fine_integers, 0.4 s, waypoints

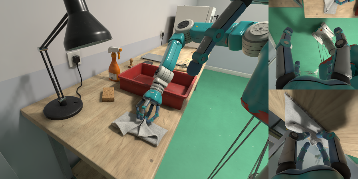R 451 -293 31, 55 52 -66, -69 73 -1, 32, tips 0 -22 123, 21 0 123, 0 23 123, -23 0 123. L 418 -29 362, 0 0 -100, 0 -100 0, 126, tips 0 73 123, 73 0 123, 0 -73 123, -73 0 123. Camera 610 114 422, -23 -83 -50, -97 24 5
45055,-29347,3146,-8577,21523,3838,3185,0,-2202,12284,2051,0,12255,0,2323,12300,-2331,0,12309,41790,-2859,36163,31415,-3,-32,12610,0,7273,12311,7279,0,12309,0,-7278,12309,-7281,0,12308

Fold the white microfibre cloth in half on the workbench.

43525,-30744,3613,-8584,21521,3831,3119,0,-2270,12296,2225,0,12350,0,2206,12298,-2200,0,12345,41802,-2855,36166,31415,-1,-15,12610,0,7273,12311,7279,0,12308,0,-7278,12309,-7281,0,12308
